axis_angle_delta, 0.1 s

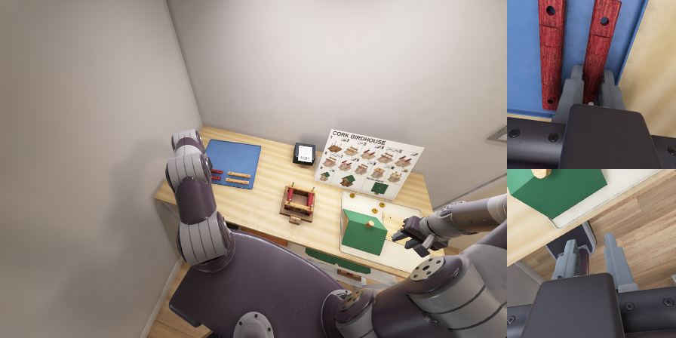R 379 -360 237, 0 0 -100, -20 -98 0, 30. L 398 523 23, 0 0 -100, -96 -27 0, 21. Base. Head 26 55. Camera 8 33 894, 52 26 -82, 44 -90 0

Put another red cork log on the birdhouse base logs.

right position: 0.0 0.0 0.0; rotation: 0.71 0.68 -0.20 0.1
left position: 0.0 -0.1 1.2; rotation: 0.55 -0.82 0.15 0.1; gripper: 1.8
base: 0.0 0.0 0.0
